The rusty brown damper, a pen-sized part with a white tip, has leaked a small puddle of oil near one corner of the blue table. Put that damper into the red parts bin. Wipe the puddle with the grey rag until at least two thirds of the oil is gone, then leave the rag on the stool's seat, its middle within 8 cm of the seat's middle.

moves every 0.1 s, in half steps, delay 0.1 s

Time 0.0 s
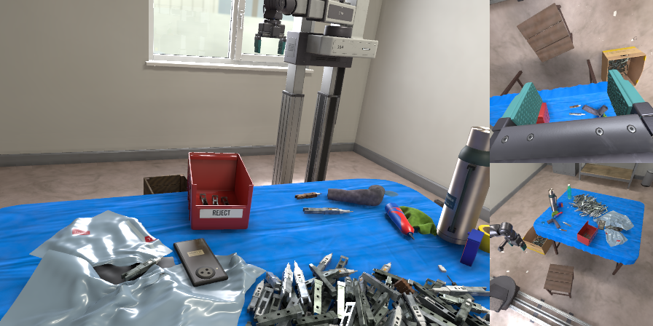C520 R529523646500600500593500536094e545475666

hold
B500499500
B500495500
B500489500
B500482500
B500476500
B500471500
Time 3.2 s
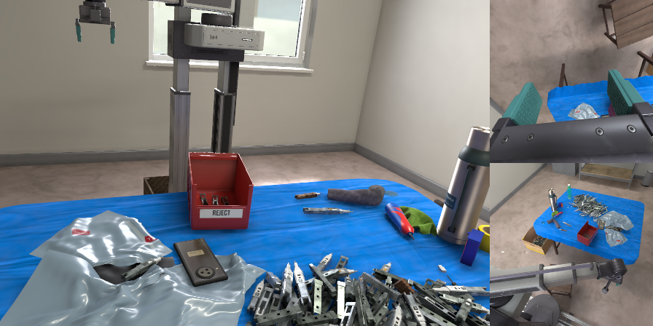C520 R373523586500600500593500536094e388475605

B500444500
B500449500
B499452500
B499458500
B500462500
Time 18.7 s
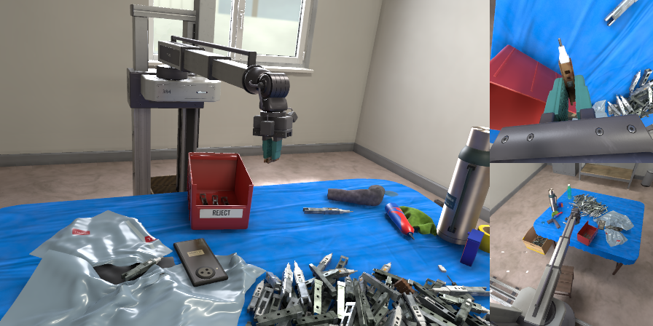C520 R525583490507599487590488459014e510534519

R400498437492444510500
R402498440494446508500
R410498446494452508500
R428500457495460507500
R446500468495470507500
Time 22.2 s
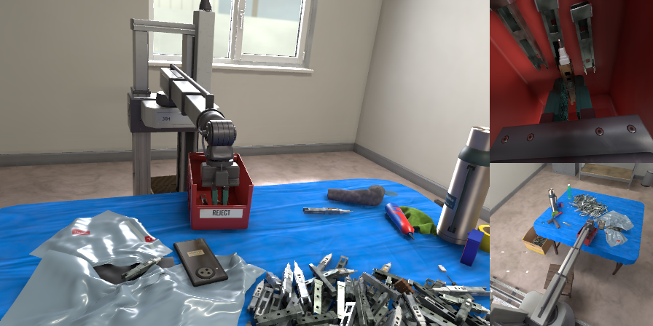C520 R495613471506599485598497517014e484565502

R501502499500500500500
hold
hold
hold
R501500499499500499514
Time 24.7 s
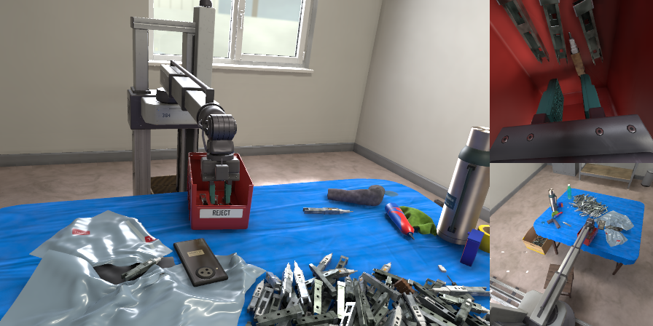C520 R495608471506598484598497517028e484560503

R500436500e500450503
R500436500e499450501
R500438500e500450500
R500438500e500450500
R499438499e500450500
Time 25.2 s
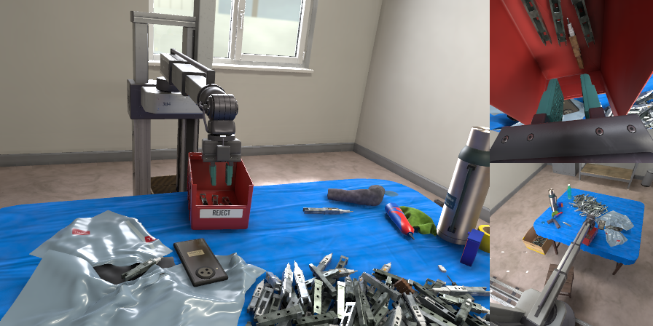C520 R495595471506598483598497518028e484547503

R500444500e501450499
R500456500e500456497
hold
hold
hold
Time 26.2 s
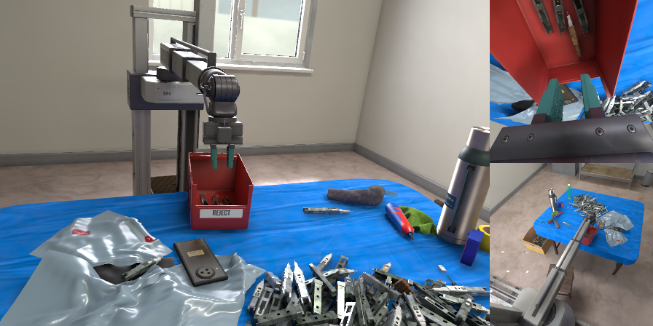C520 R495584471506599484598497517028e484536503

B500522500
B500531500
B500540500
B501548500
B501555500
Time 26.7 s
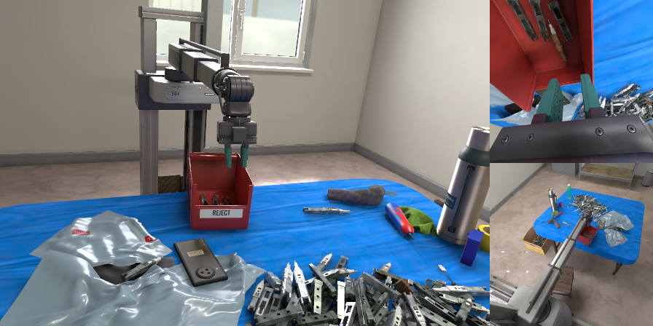C520 R506584475506599484598497517028e495536507

B500560500
B500565500
B500568499
B500572499
B501574500
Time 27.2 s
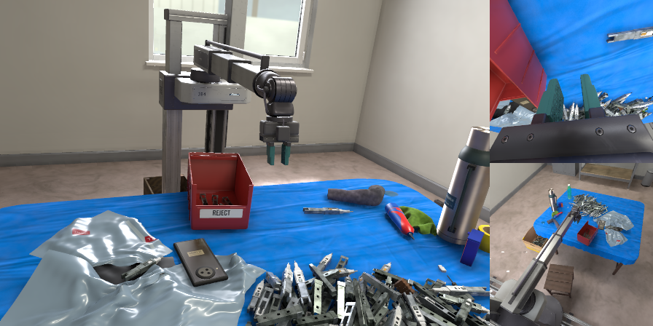C520 R535585487506599484598497517028e524536518

B501575500
B500573500
B500571500
B500569500
B500565500
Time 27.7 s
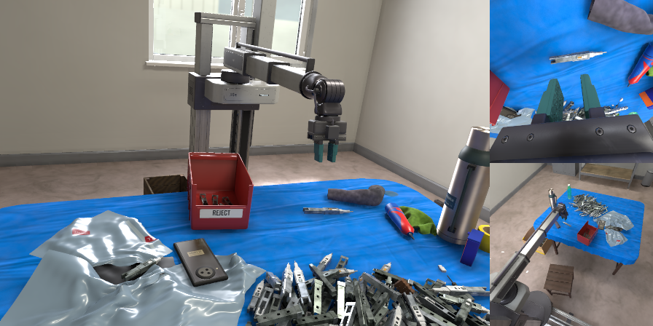C520 R570584500506598484598497517028e559536532

B501559500
B501553500
B500545499
B500538499
B500529500
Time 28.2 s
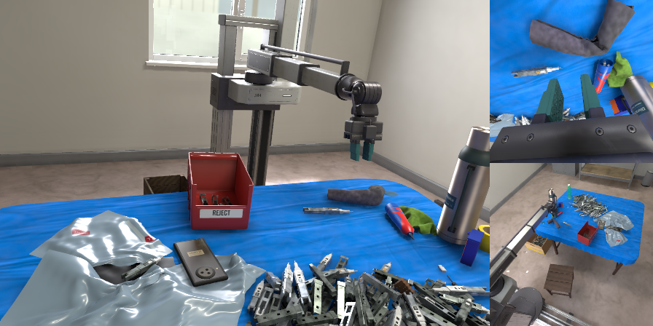C520 R597584511506599484598497517028e587536542

B500521500
B500511500
R499500499
hold
hold
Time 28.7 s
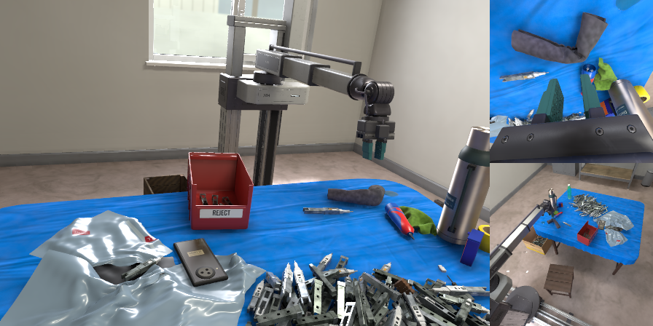C520 R606584514506599484598497517028e595536545

hold
hold
hold
R500500497499488501540
R499500496496474504540
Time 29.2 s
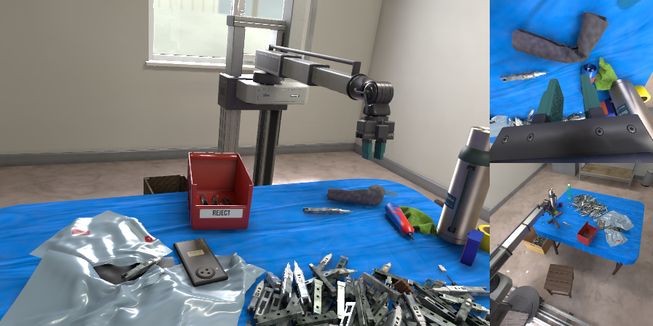C520 R606584514506599484598497517028e595536545

R498498491493458507540
R498498491491448508540
R498498489490438509537
R498498489490432512500
R496498487488432514500
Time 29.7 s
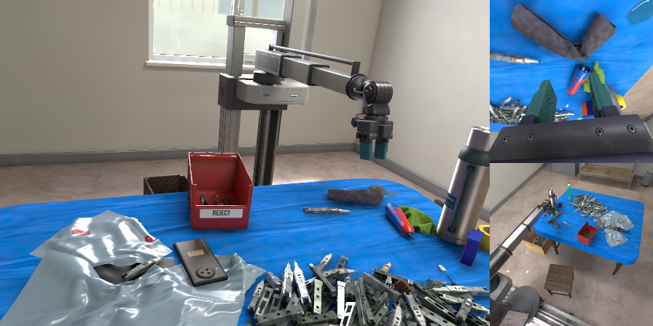C520 R605584512507598480586504550053e594536545

R498496489487432515500
R498496489487432515500
R498496489487432515500
R496496487488436516500
R498498489489440515500
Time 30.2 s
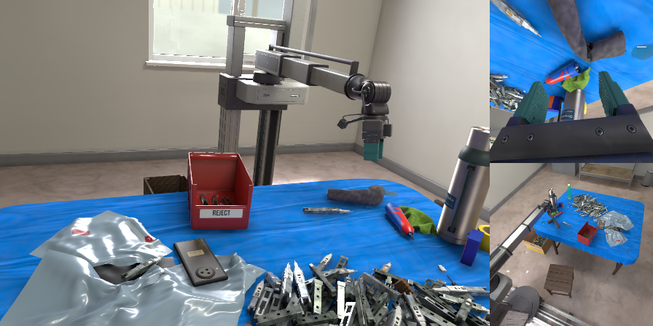C520 R605583509508596474544520588072e593536545

R500498492491452514500
R500498494492464510500
R500498497496480504500
hold
hold
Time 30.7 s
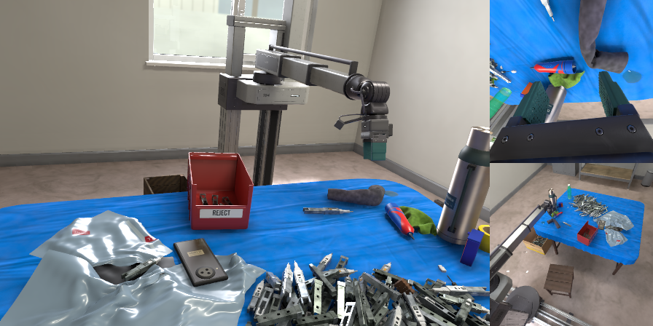C520 R604583507509595471507529596072e592536545

hold
R500504500
R500514500e501514501
R500528500e500528500
R500544500e501540499
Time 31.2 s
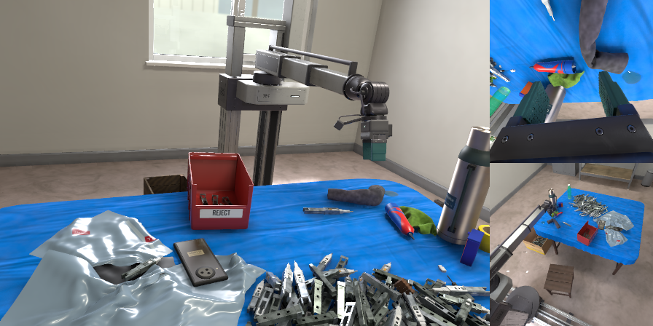C520 R604584507510595471506529596072e592537545

R500556500e503548497
R500564500e503550494
R500564500499500501500e502550496
R500562500e501550499
R500562500e501550499
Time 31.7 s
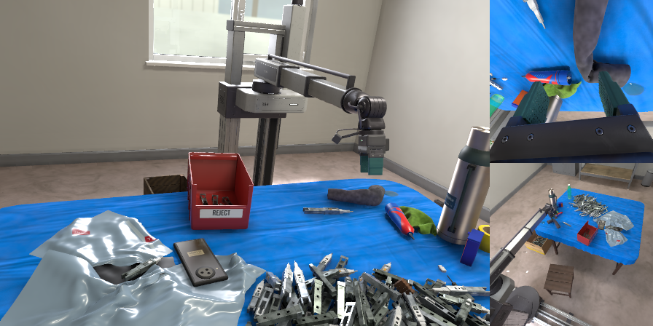C520 R604595507509596472506528596072e592549544

R500562500e499550499
R500560500e499550499
R500562500e499550499
R500560500e500550500
R500552500e499550501
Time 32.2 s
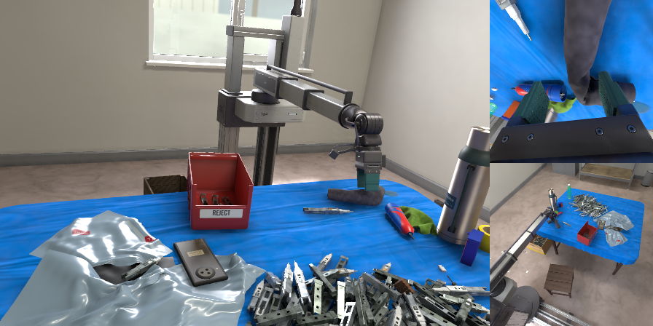C520 R604608507509595472506528596072e593561545

R500540500e498542504
hold
hold
hold
hold
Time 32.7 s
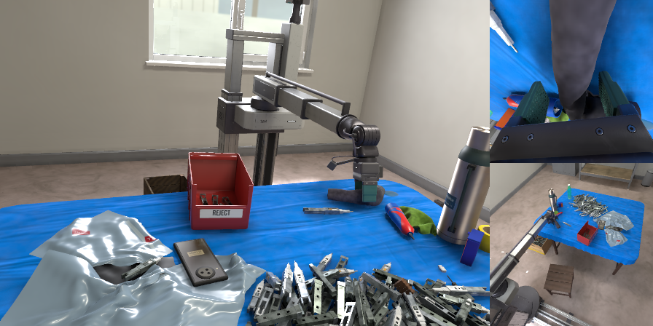C520 R604615507509595470506529595072e592569545

hold
R500500500500500500460
R500500500500500500460
R500500500500500500460
hold
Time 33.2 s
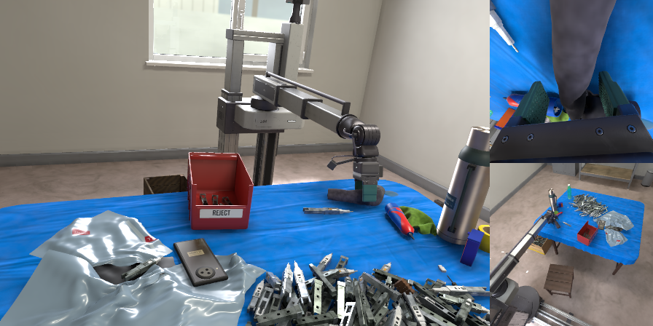C520 R604615507509595471506529595072e592569545

R500500500500500500460
R500500500500500500460
R500500500500500500460
R500500500500500500461
hold
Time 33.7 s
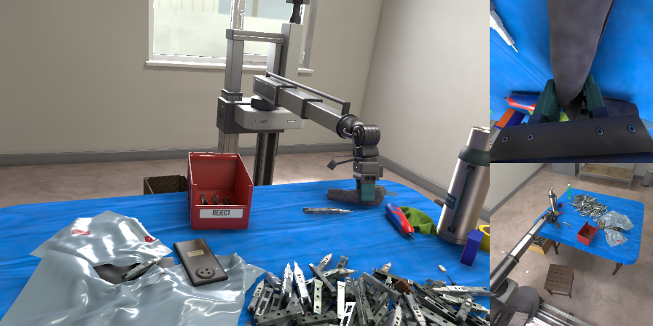C520 R604615507509595471506529595030e592569545

hold
hold
hold
hold
hold
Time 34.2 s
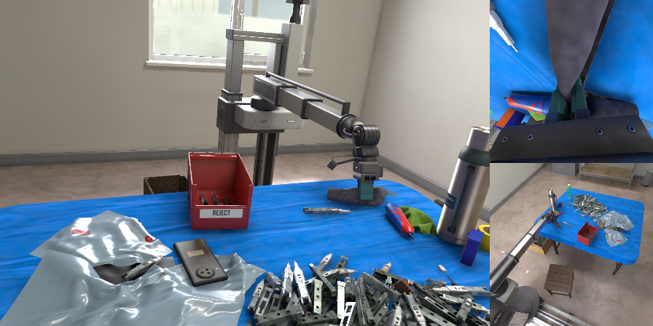C520 R604615507509595471506529595005e592569545

hold
hold
R500504500
R500510500
R500514500
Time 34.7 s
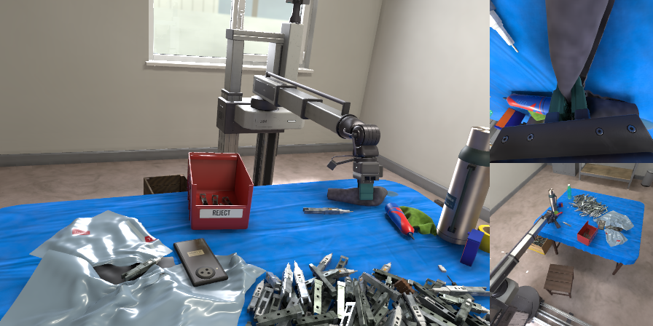C520 R604615507509595471506529596005e592569545

R500510500
hold
hold
hold
R515502508501500499500
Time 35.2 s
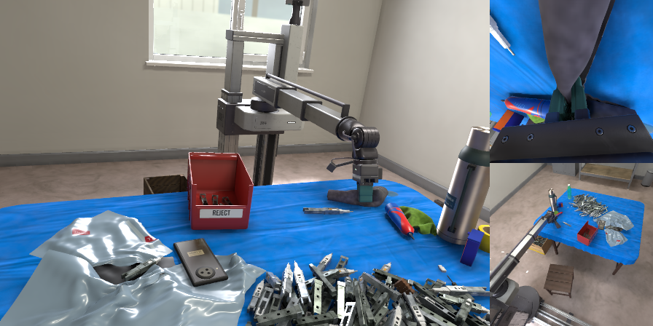C520 R604617507509595470506529595005e592571545

R533502516
R557502530500500497500
R572502537502500496500
R579500545
R581500545502498496500
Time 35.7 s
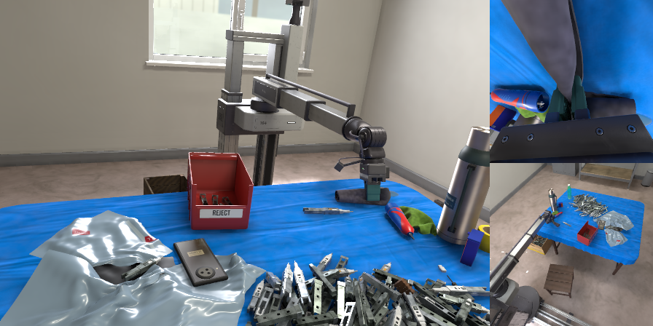C520 R613617512510595471507529596005e600571550

R577500540502498496500
R572502537502500496500
R556500544502500496500
R539500551
R517500557
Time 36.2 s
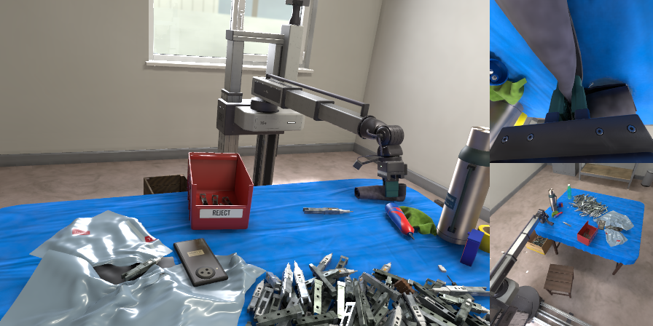C520 R631617522513595472507528596005e614571559

R499502555
R477500543
R468500527
R462500502
R465502483501500501500
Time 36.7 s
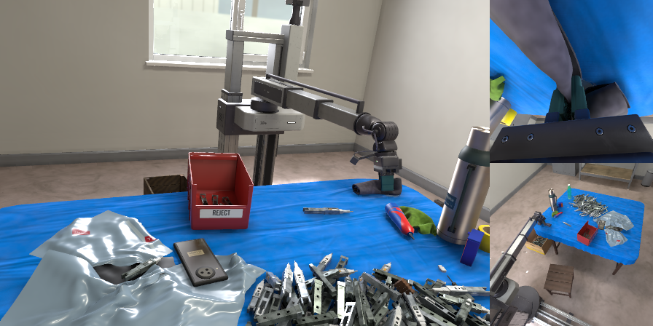C520 R630617533514595472507528596005e612571570

R476502465
R492502453
R518500448
R536500451
R557500464
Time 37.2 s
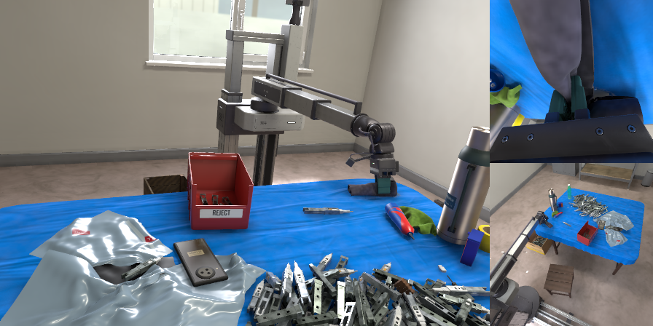C520 R626617526513595473507527596005e609571562

R568500479
R573500503500500497500
R568500522502500496500
R556500544
R539500554
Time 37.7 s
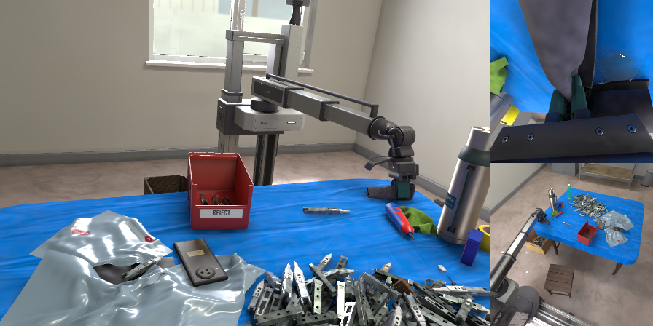C520 R641617523514595473507527596005e623571558

R518500559500500497500
R499500555
R478500541501500499500
R466502525
R462502502
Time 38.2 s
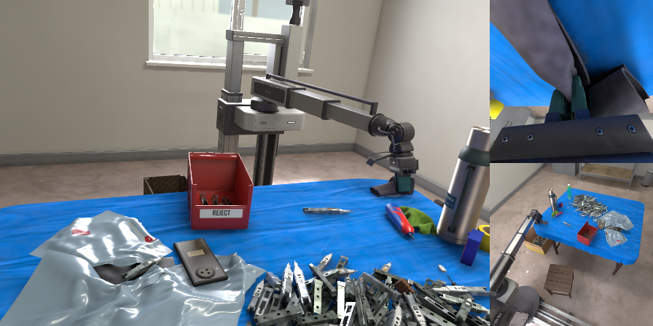C520 R645617535516595473507527596005e625571570

R464500484499500501500
R478498464
R495498453496500501500
R518498448494500497500
R535496452493500495500
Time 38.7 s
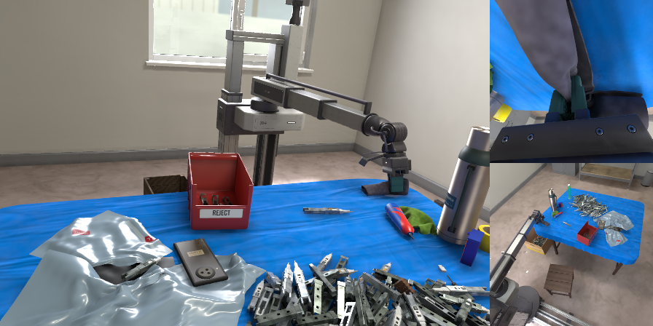C520 R638617531515595472507527596005e619571566

R556496463493500495500
R568496479495500494500
R572496505
R568498524499500496500
R556500541501500499500
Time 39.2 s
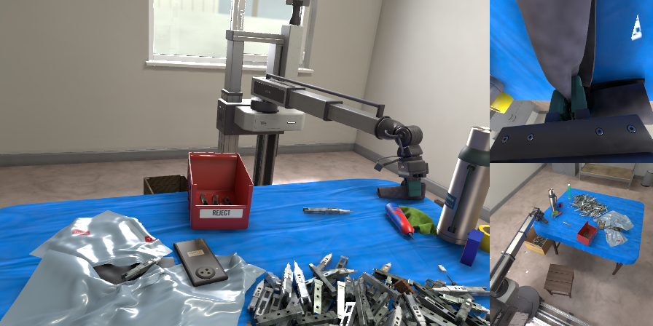C520 R651616524519593468508531595005e630571561

R540502553504500499500
R516504559506500500500
R497504557507500502500
R478504541508500503500
R468504527507500505500
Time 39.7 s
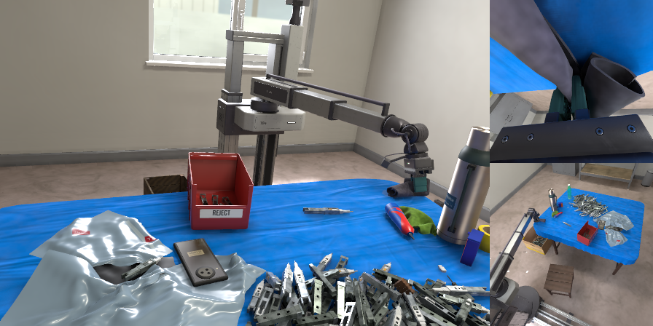C520 R659616536519594471508528596005e636571571

R474502513
hold
hold
hold
R500500500
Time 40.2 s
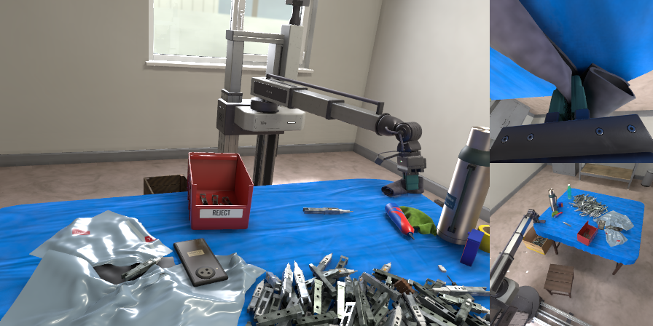C520 R654617540517595473507526596005e633571574

R500496500
R500486500e500484497
R500468500e499468499
R500452500e499456501
R500438500e497448503
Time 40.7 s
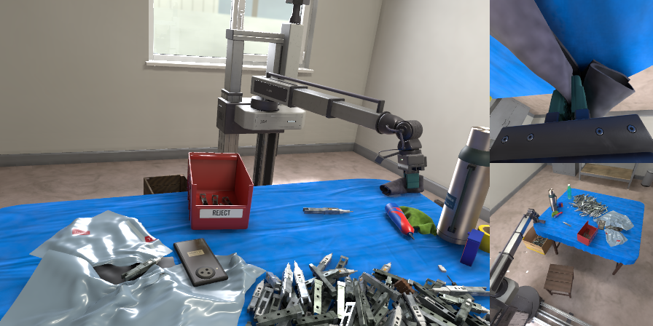C520 R654615539517595473507526596005e633568574

R500436500e497450503
R500436500e497450503
R500438500e499450501
R500438500e500450500
R500442500e501450499
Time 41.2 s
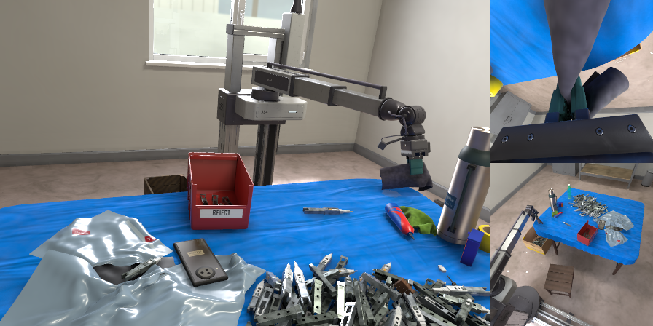C520 R654602539517594472507527596005e632556574

R500454500e503452494
R500472500e503470494
hold
hold
hold
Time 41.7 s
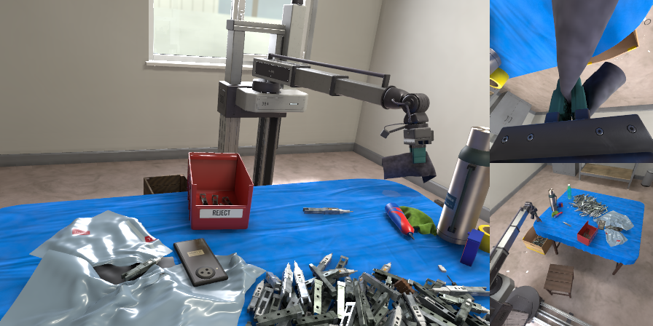C520 R654593540517595473507526596005e633547574

hold
hold
hold
R483500508503502500500
R461500517
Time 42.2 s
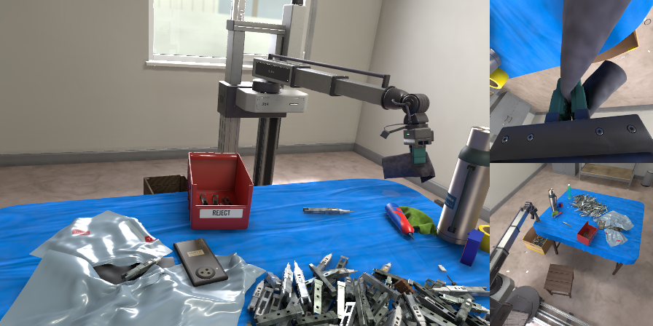C520 R654593539517595473507526596005e633547574

R435500530504504499500
R418502537506506500500
R403504542507508502500
R396504543507510502500
R392504547507510502500
